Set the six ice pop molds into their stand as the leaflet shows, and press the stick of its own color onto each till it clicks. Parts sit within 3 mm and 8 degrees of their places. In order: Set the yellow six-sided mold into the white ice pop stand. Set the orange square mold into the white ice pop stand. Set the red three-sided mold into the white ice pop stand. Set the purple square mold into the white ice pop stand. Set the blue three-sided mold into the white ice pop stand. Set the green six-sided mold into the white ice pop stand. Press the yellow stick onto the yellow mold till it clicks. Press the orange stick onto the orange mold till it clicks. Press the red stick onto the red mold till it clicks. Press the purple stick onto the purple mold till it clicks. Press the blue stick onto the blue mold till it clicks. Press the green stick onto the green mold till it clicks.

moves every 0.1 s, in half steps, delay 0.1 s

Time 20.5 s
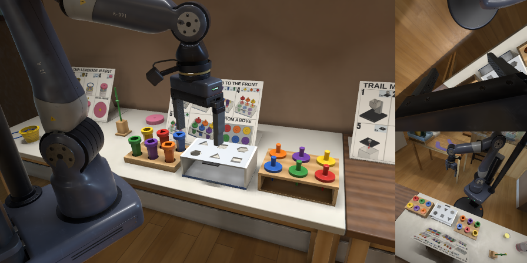C525 R494569388500600500432500573110e415483396

hold
B500496504
B502486514
B504473528
B506460541
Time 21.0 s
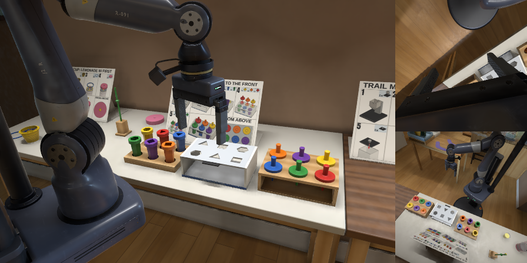C525 R497569388500600500430500571110e417483394

B507450551
B508444557
B509440561
B510440562
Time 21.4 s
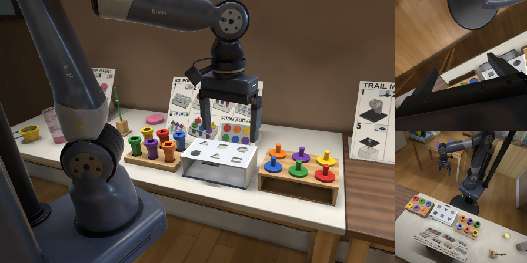C525 R513569388500600500420500559110e432483383

B509443559
B508450551
B506460541
B504472530
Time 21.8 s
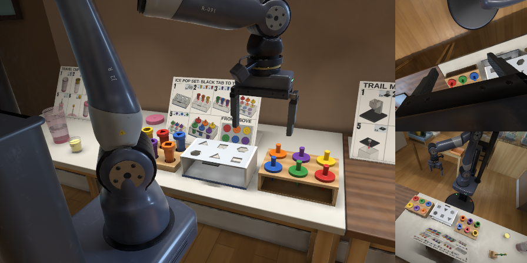C525 R531569391500600500411500545110e452483372

B502485516
hold
hold
hold
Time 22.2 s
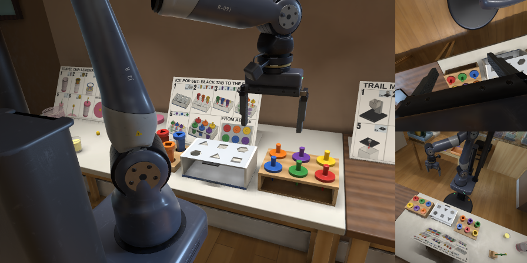C525 R535569393500600500409500541110e459483370

hold
R500500503500500500460
R487500517500496500460
R473500535500494500460
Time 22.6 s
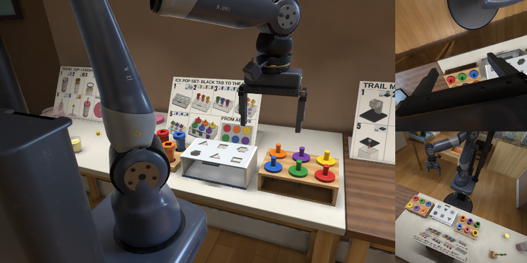C525 R534569394500600500409500541106e458483370

R459502555500492500465
R446504572500492500500
R439506579500492500500
R434508583501492502500
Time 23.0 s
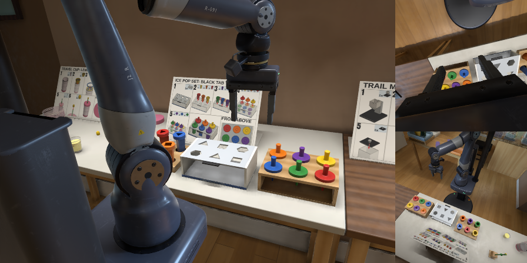C525 R524570406500600499407501536070e456483367

R436512585501492502500
R437516586501492502500
R438520588501492502500
R439522589503494500500
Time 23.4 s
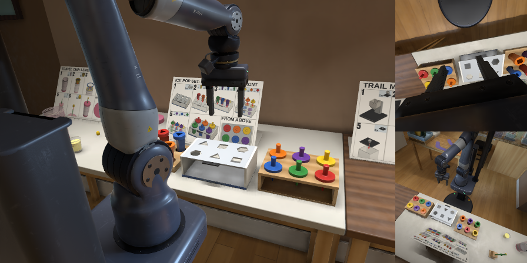C525 R511573425500600499405500530066e458483366

R438524588503494500500
R437526583501492502500
R435526587501492502500
R435524587501492502500
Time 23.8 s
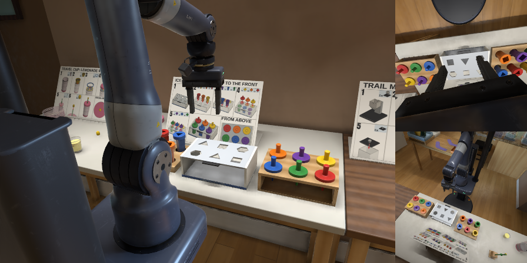C525 R497578443500600499403501525066e464483373

R434522586501492502500
R436524582501492502500
R436528582503492500500
R434530583503492500500
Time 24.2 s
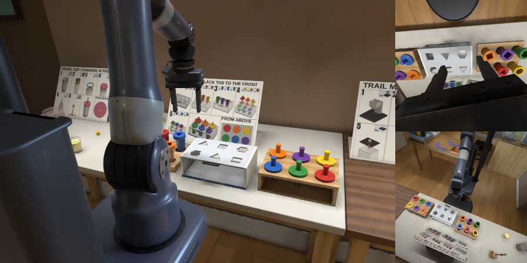C525 R483583461500600499402501519066e467484387

R433530584501492502500
R436530585501494502500
R438530585501494502500
R442530583501492502500
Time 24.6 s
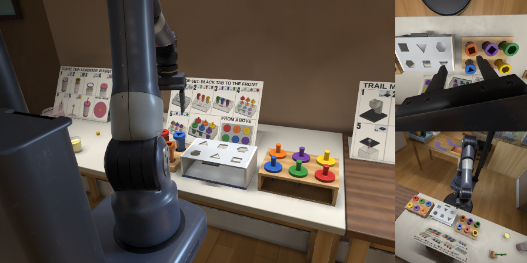C525 R468590479500600499401500514066e465489404

R440536584501492502500
R440540584503492500500
R440540587503492500500
R438540588501492502500
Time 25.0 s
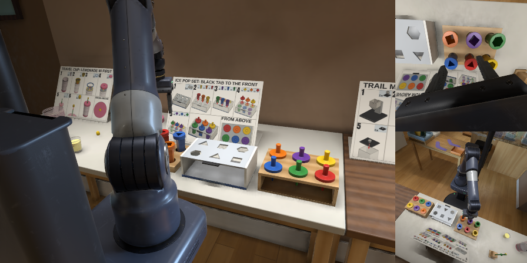C525 R455598498500600499400500508066e461498422

R437542586501492502500
R440542581502492499500
R448536571502492499500
R458528558501494502500
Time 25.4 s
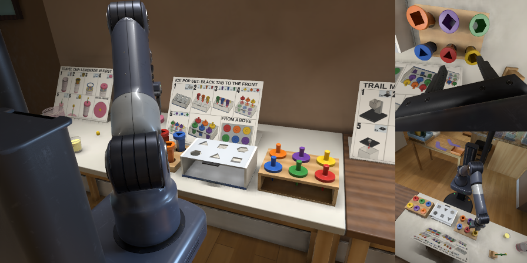C525 R442607516501600499400501502066e454512438

R472520540501496502500
R483514525
R493506510
hold
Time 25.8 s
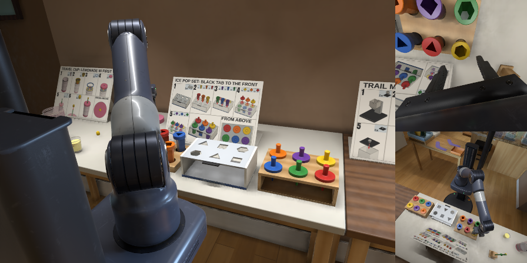C525 R436611524500600499400500499066e450523446

hold
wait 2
R500496497
R502496496
R502496496
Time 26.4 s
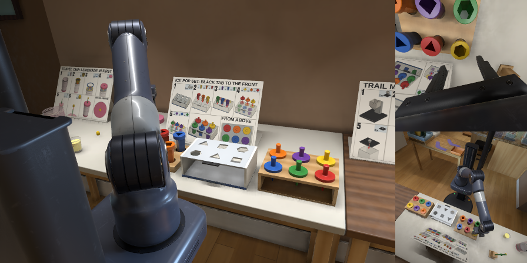C525 R436611524500600500400500499066e450523446

hold
hold
R500522490
R500544483
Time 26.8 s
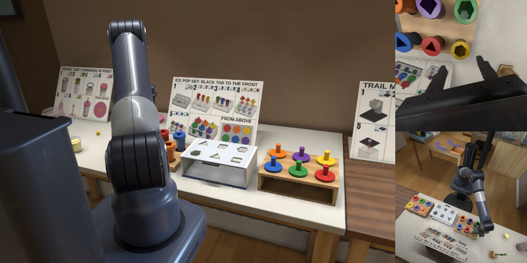C525 R436611524500600500400500499066e450523446

R500554483
R499552488501498502500
R500546493
R501534494
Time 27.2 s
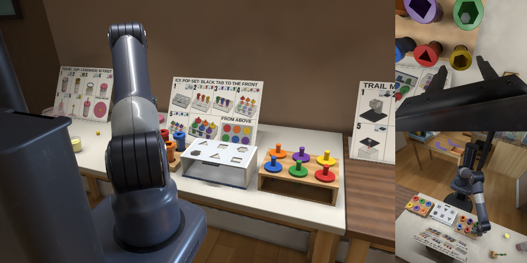C525 R436623521500600500400500499066e449525447

R499522496
R499512496
R499504496
R502500496
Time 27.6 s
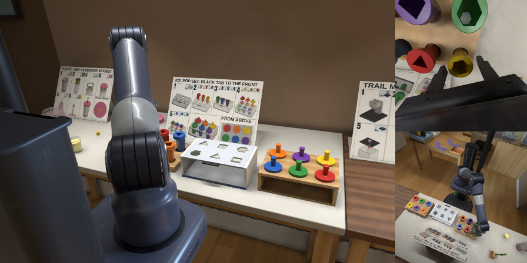C525 R435628521500600500400500498066e449527448

hold
R502498499502500499473
hold
R500498497500500500500
hold
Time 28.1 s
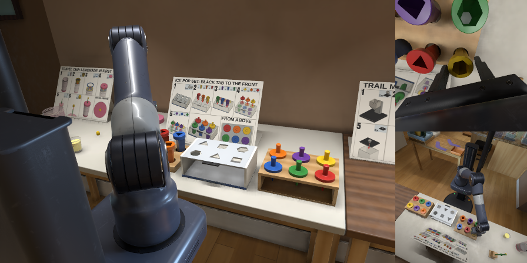C525 R436628521500600500400500498053e449527448

hold
hold
R499466496
R499434496
R504404495500506500500
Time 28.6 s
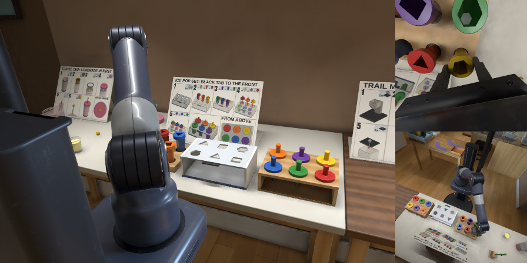C525 R436626521500600500400500499051e449526448

R513394491500510500500
R537402480500512500500
R562426467500512500500
R582458457500512500500
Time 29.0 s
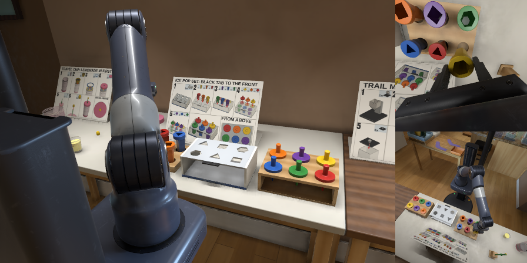C525 R439605519500600500400500504051e452515441

R593484451500510500500
R601496448500510500500
R603494444499512498500
R600494444499512498500
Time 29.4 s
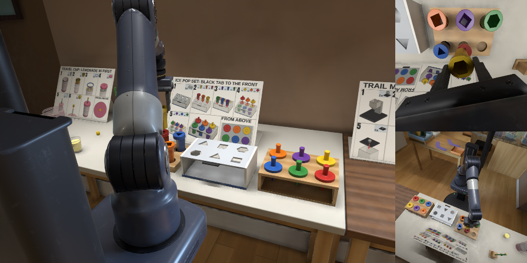C525 R458600509500600501401499513051e461505432

R597498443500512500500
R599500445500512500500
R600500447499512498500
R597500449499512498500
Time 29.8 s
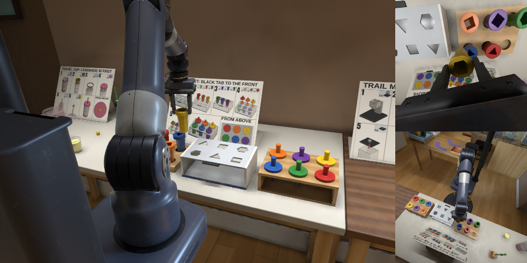C525 R480600497500600501402499522051e470499424

R594500449500512500500
R594500446500510500500
R597498443500510500500
R601498441499512498500
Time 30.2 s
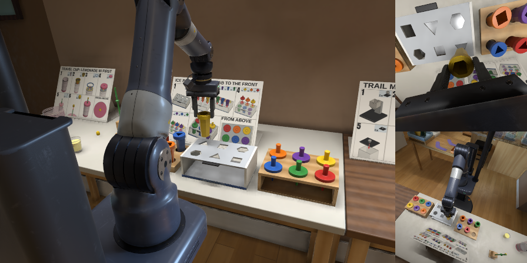C525 R500600486500600501405499530051e478497418

R599500445499512498500
R590502451499512498500
R576504459500512500500
R555508470
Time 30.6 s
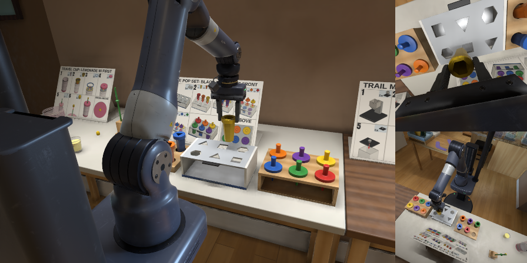C525 R522600475500600500408500538051e487496413

R536510478
R517508490
R505502496
hold
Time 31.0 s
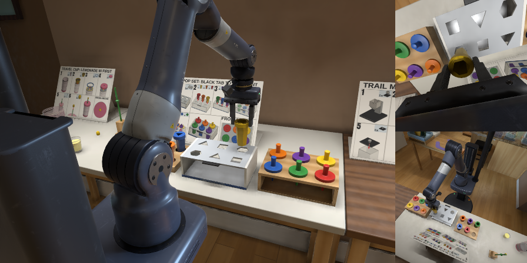C525 R530602470499600500409499541051e491497412

hold
hold
hold
R497500500
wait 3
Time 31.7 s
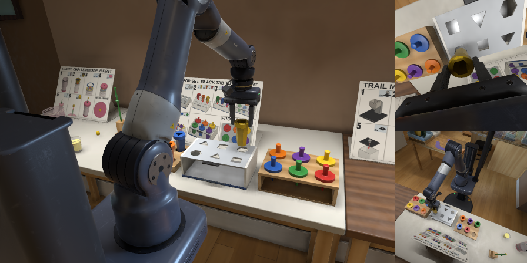C525 R530602470500600500409500541051e491497412

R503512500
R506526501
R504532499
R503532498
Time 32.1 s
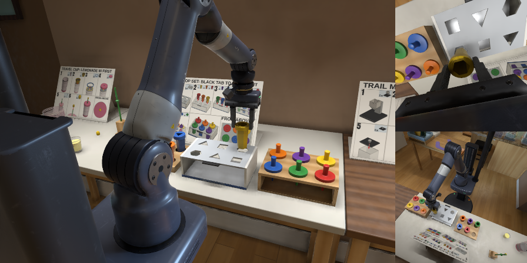C525 R531606471500600500409500541051e492498413

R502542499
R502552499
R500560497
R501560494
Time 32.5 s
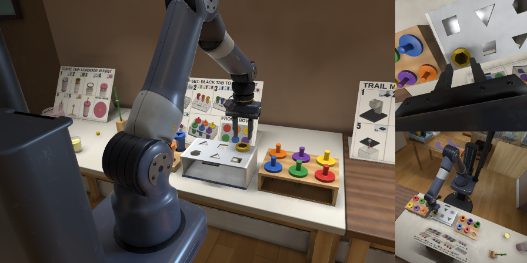C525 R531616471500600500409500541039e495502417

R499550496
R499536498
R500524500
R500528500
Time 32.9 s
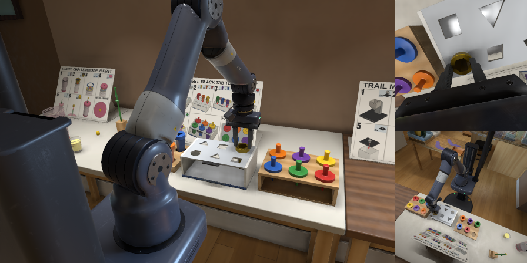C525 R531624470500600500409500541039e498505421

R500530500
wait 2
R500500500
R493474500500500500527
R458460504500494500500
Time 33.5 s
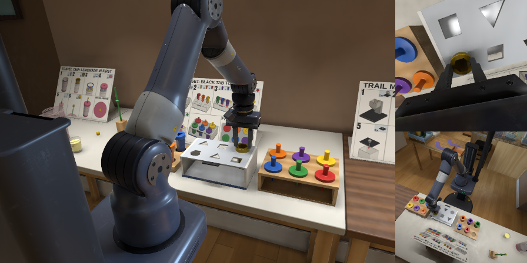C525 R531624470500600500409500541039e497505421

R422462508500488500500
R402480515500484500500
R398492520500484500500
R396496524500484500500
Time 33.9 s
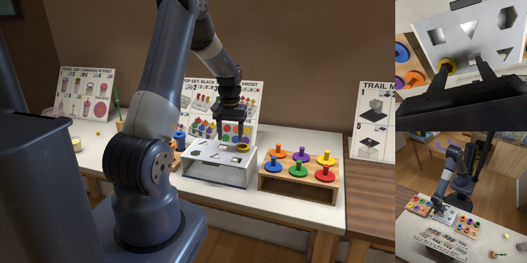C525 R517617472500600500406500534066e488500419

R395496523500484500500
R394496521501486502500
R392498522501486502500
R392500522501484502500
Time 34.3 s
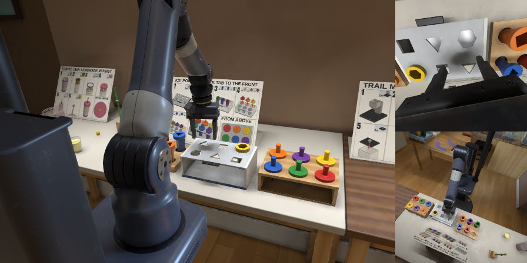C525 R494617478500600500403501523066e477498420

R392500522500484500500
R401500518500484500500
R413502514500486503500
R440506509500492503500
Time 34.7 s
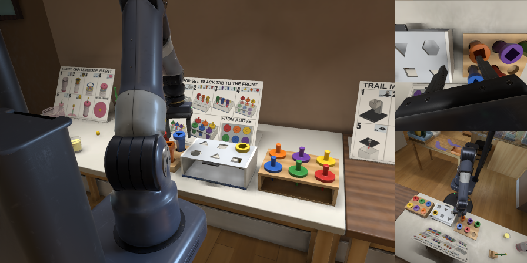C525 R471617483501600500401501511066e467498423

R465510506
R484508502
hold
hold
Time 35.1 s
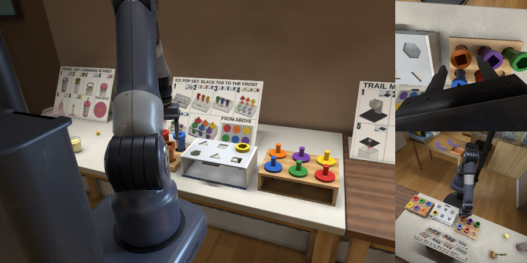C525 R462619484500600500400500508066e463500425

hold
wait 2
R503498498
hold
hold
